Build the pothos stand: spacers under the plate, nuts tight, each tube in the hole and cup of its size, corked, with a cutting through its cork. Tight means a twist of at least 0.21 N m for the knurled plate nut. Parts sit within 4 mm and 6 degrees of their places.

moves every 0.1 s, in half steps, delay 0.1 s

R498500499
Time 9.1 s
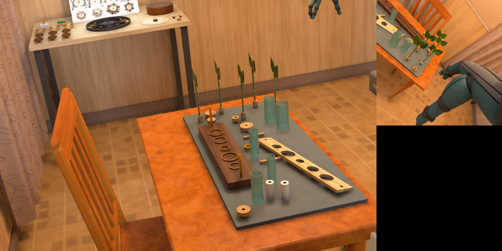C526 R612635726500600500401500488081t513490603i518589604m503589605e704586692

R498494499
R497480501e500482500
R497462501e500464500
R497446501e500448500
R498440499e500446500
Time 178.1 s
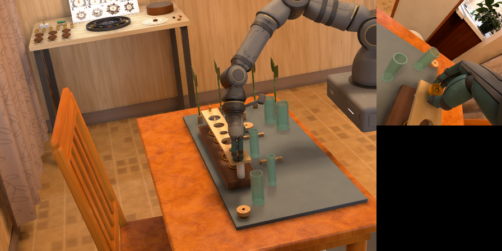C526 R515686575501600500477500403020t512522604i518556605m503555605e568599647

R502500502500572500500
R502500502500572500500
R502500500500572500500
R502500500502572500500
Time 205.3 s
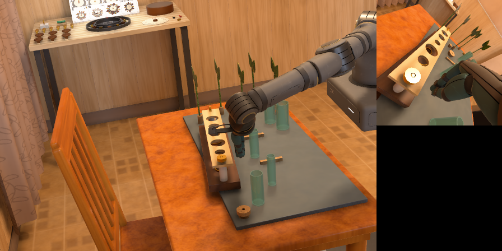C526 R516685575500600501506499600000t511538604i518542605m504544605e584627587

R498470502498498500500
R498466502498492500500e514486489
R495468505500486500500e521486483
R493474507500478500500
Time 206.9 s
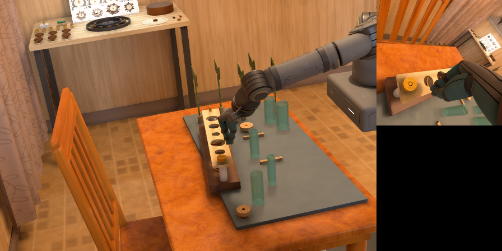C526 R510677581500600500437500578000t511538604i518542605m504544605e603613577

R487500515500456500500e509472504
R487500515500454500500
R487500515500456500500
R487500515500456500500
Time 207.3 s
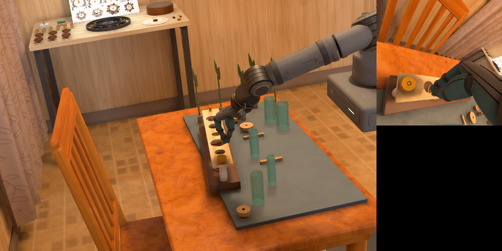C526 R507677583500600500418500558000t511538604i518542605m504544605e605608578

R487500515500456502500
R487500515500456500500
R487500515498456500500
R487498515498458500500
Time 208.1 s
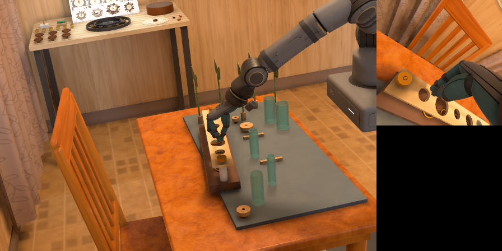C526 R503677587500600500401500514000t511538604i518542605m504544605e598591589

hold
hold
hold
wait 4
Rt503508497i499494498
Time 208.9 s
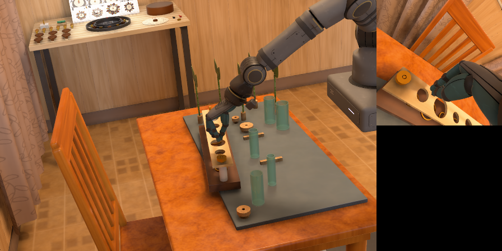C526 R503677588500600500400500510000t511538604i518542605m504544605e596589592

Rt513512496i501510502m500503501
Rt529521489i503538501m499527506
Rt537530479i505564488m499561499
Rt529534469i503563477m500571484
Rt511531468i502544473m501552478
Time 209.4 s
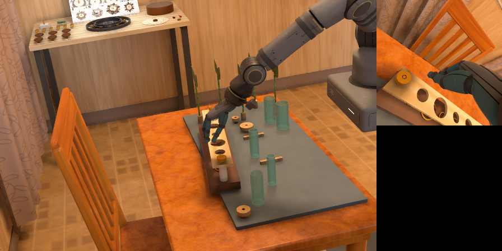C526 R503677588500600500400500510016t545560591i522590604m503587611e596589592

Rt501521477i500519484m501526482
Ri500507492m501510491
Rt498500500i496491508m500495503
Rt496488508i492466522m499461516
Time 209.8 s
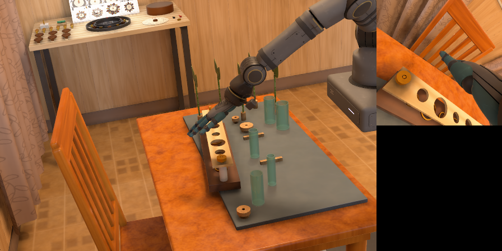C526 R503677588500600500400500510024t551585563i522618584m504625589e596589592

Rt490476511i492440521m500424501
Rt480466506i496440510m502424469
Rt473465497i500456500m502454461
Rt479474494i501476496
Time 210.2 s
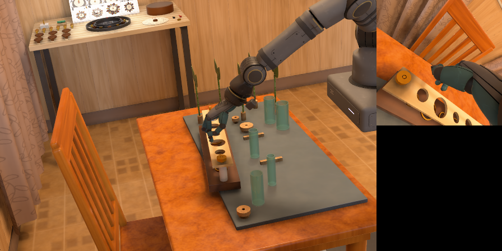C526 R503677588500600500400500510000t535558574i514555608m504542581e596589592

Rt489486496i501491498
Rm500499495
Rt499498499
R500504502t499499499i500498499
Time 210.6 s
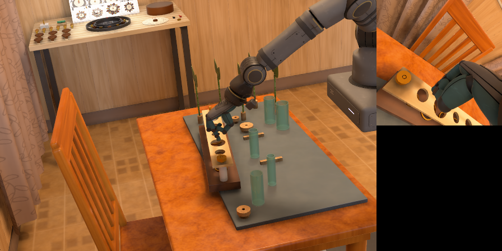C526 R503677588500600500400500510000t520539569i515542605m505537564e596589592

R501508504t499499499
R503518504t498499499
R503526504i500499500
R505534503
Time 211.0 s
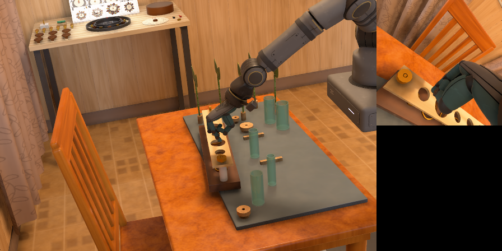C526 R503679588500600500400500510000t518537567i515540604m505536563e596589592

R503536505i500499500
R505534503i500501500
R503528504
R502524502
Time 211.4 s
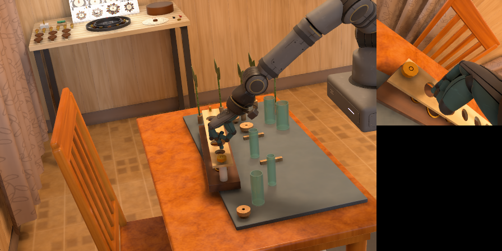C526 R504685588500600500400500510000t518537567i515539604m505536563e594591592

R500520502i500501501
R502514502i500501500
R504508501
R507504503i500501501
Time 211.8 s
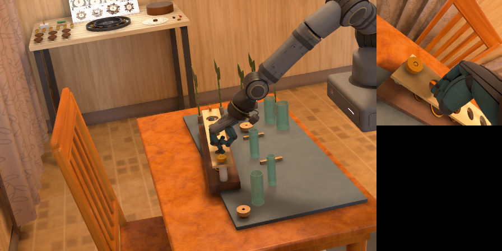C526 R504688588500600500400500510000t518537567i515539604m505536563e592593592

R509502502
R511500504
R511500504i499501500
R513500505
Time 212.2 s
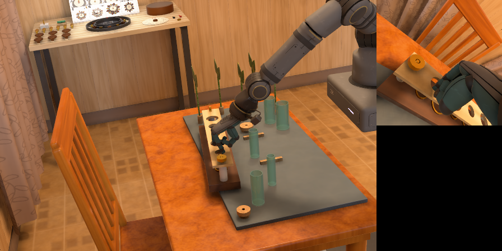C526 R506689589499600500400499510000t518537567i515542605m505536563e593593592

R513502505i500497499
R515500505
R515500505i501493498
R515498503i501490497
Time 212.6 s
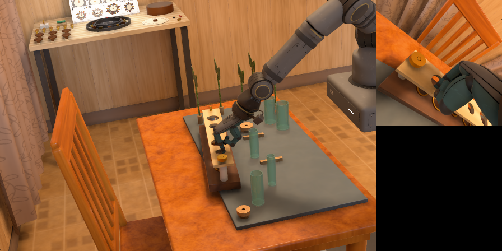C526 R508689589499600500400499510000t518537567i513547606m505536563e594591592

R515500503
R515500503
R517500503i501492497
R515500503
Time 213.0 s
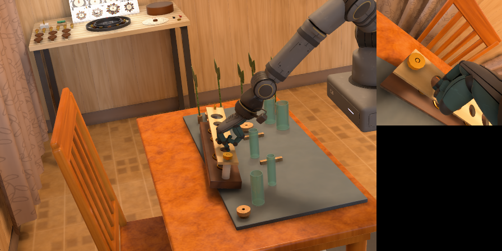C526 R510689589499600500400499510000t518537567i514542605m505536563e595590592

R515500503
R513500503
R513500503
R513500505
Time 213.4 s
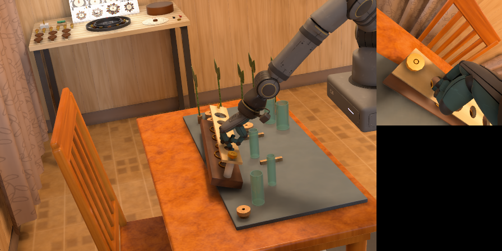C526 R512688589499600500400499510000t518537567i514540605m505536563e596589592

R513500505
R513500503
R513500503
R513500503
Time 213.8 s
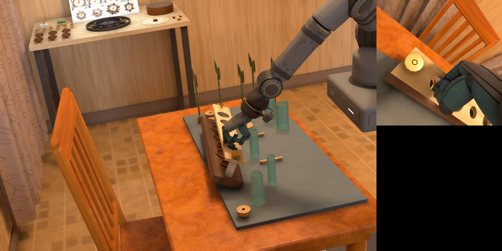C526 R514689590499600500400499510000t518537567i515540604m505536563e597588592

R511500504
R509500504i501496498
R505502505
hold
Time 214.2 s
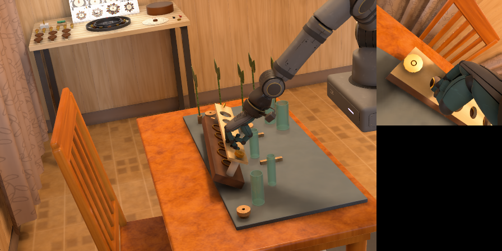C526 R515689590499600500400499510000t518537567i515539604m505536563e598587592

Ri500498499
R503500504i500499499
Ri501495498
Ri500498499
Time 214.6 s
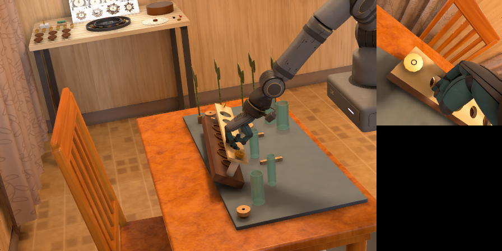C526 R516689590499600500400499510000t518537567i514541604m505536563e598587593

Ri501492497
hold
Ri502491496
R500502502i501493497
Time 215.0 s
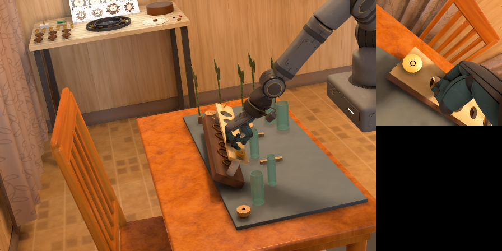C526 R516689590499600500400499510000t518537567i515538603m505536563e598587593

Ri501493497
R498502500i501491496
R496502501i502490495m500501500
R494502501
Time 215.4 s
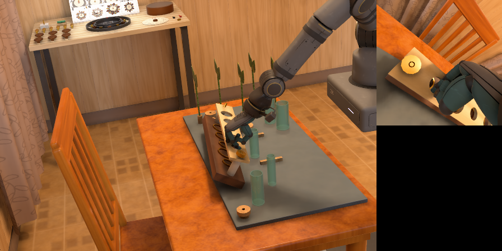C526 R515689590499600500400499510000t518537567i516534602m505536562e598587593

R494502501i502493496
R492502500
R492502500i501495497m501500500
R491502498i501496498
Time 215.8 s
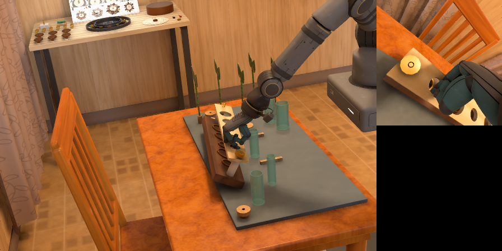C526 R514689590499600500400499510000t518537567i516532601m505537562e597588592

R491502498
R491502498i501497499
R492500500
R492500500i501496498
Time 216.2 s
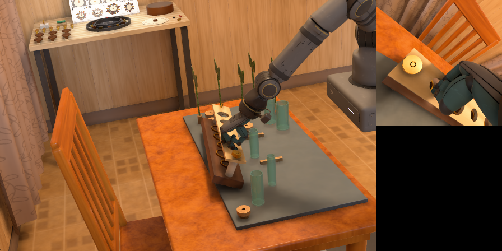C526 R512689590499600500400499510000t518537567i515534602m506537562e596589592

R492502500i500499499
R492502500m499500500
R491500498i500500499
R492498500
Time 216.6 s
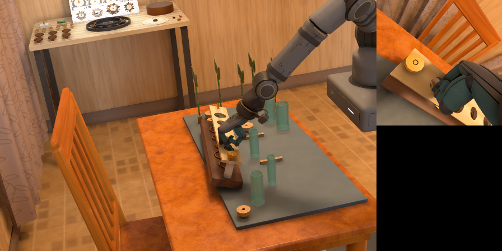C526 R510689589499600500400500510000t518537567i515537603m505537562e595590592

R492500500i500498499
R492498500i500499499
R494498499i501493497
R494500499i501495498
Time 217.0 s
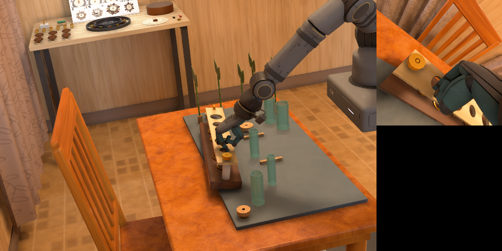C526 R509689589500600500400500510000t518537567i514542604m505537562e595591592

R494502499i502489496
R491500498i502489495
R492500500i502488495
R492500500
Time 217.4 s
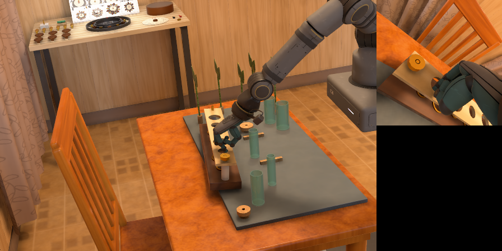C526 R507689588500600500400500510000t518537567i516538603m505537562e594592592

R494502501i501491496
R496500501i501491495
R498500500i502491495
R496498501
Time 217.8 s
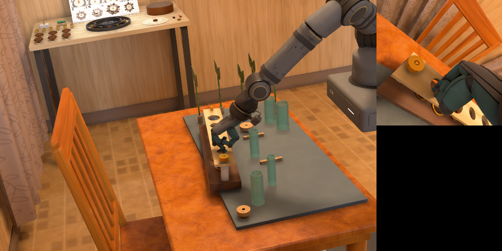C526 R506689589500600500400500510000t518537567i516534602m505537562e593593592

R496498499
R496498499
R496498501
R496498501
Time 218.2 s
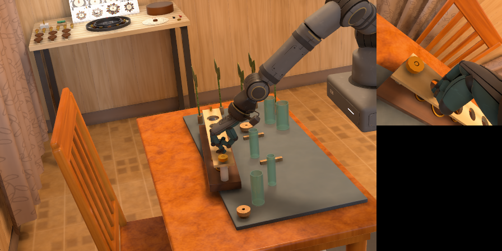C526 R505689588500600500400500510000t518537567i516534602m505537562e592593592

R498498500
hold
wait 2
R500494502i501495497
R500488502
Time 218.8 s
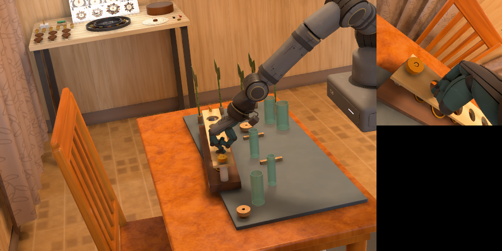C526 R504689588500600500400500510000t518537567i516533601m505537562e592594592

R498478502
R500472500i501496498
R497466496i499503502
R496464493i498508505
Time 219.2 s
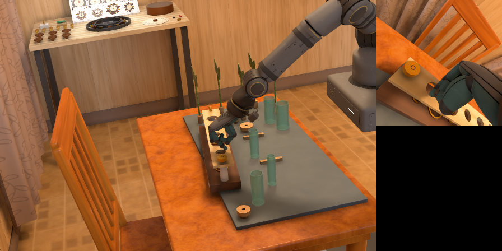C526 R504686588500600500400500510000t518537567i517529599m505537562e593592592

R495466485i498508504
R495472475i499507503
R494482460
R492492451e513530473
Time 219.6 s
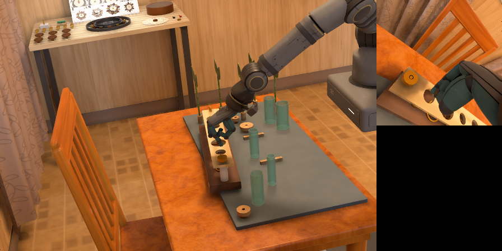C526 R503680585500600500400500510000t518537567i515538604m505537562e595591591

R491500447e508536470
R489502447e505538474
R489506457e500532480
R493510467e499528486
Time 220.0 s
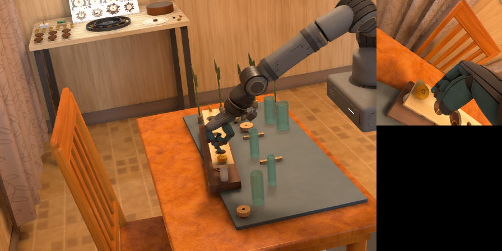C526 R502680575500600500400500510000t518537567i515540604m505537562e597597586

R496512480e498520490
R498512490
R498508498
R498506500
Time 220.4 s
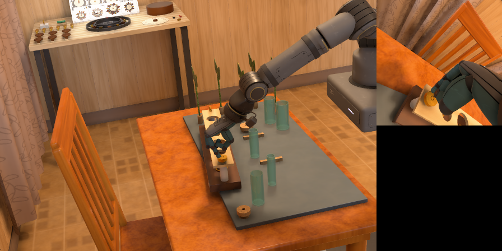C526 R501682572500600500400500510000t518537567i515540604m505537562e597601584

hold
R500502502i500499500
hold
Ri500501500
Ri499502501
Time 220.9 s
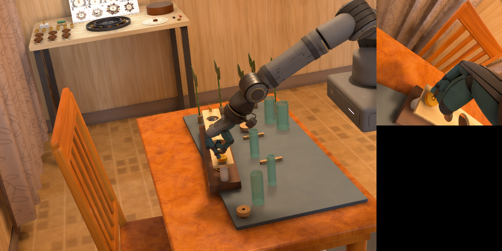C526 R501683572500600500400500510000t518537567i515539604m505537562e597601584

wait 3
R501504504
R501506504
R501508506
hold
hold
R501504506
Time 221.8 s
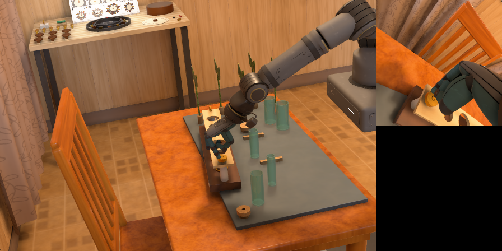C526 R501682572499600500400499510000t518537567i515539604m505537562e597601584

R501500506
hold
R499500504
R498502502
R499504504
R497504507i500501500
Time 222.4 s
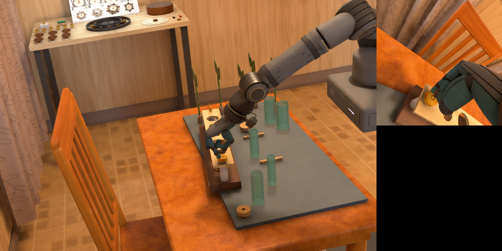C526 R501682572500600500400500510000t518537567i515539604m505537562e597601584

R496504509
R496504509i499502501
R496502511i499504502
R498502511
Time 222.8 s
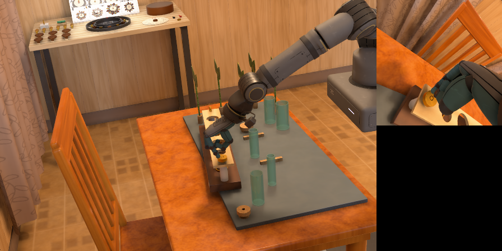C526 R500683573499600500400499510000t518537567i515538604m505537562e596601585

R498504511i499503501
R500502508i499502500
R502502510
R502500512
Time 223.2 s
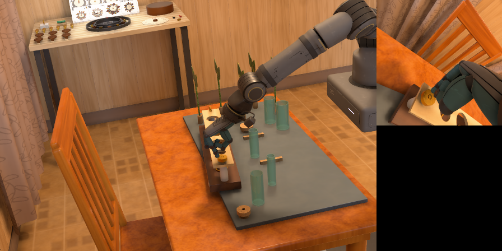C526 R500683574500600500400500510000t518537567i515539604m505537562e596600585

R504500511
R504500511i499503501
R506502509
R507502507i499504501
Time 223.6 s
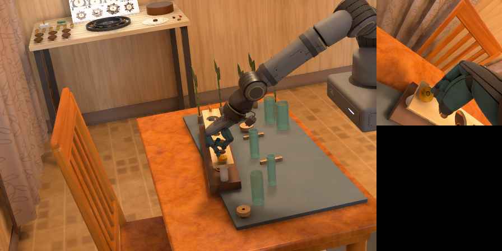C526 R501683575500600500400500510000t518537567i515539604m505537562e596599586

R509502506
R509502506
R509502504
R511502502
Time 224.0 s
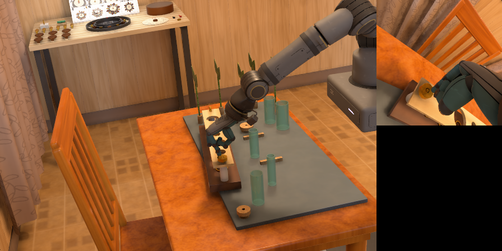C526 R502683576499600500400499510000t518537567i514541605m505537562e597598586

R510502500
R512502498
R511502496i500499500
R511502494i500498499
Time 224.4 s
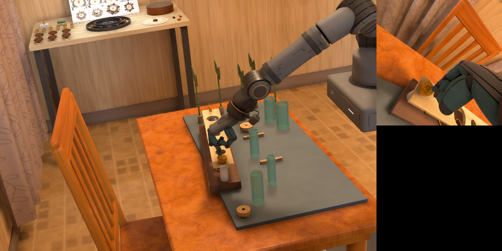C526 R503683576499600500400499510000t518537567i514545606m505537562e598597585

R511504494i500496499
R507504494500498498500i501493498
R505506495i501491497
Ri502489497
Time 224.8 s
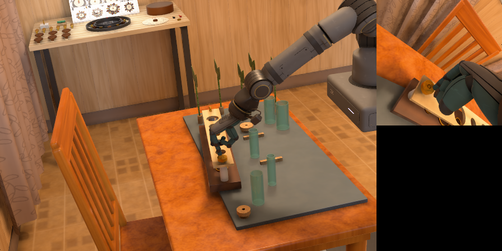C526 R504682576499600500400499510000t518537567i513549607m505537562e599597585

Ri502488497
Ri502487496
hold
R505504495i502490497
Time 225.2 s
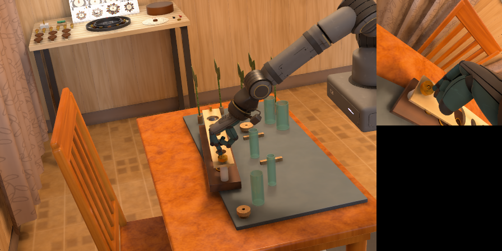C526 R504682576499600500400499510000t518537567i514545606m505537562e598597585

R505504493i502491497
R503502493i502491497
R501498494i502490497
R498494492
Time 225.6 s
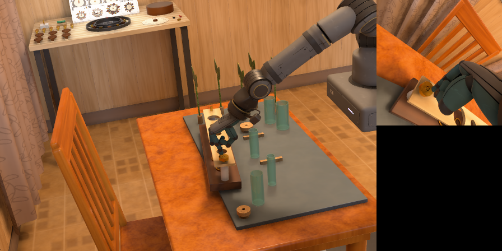C526 R504682577499600500400499510000t518537567i514543605m505537562e598597585

R498492490i501490496
R498488488i501489496
R498486488
R498486490i501493497
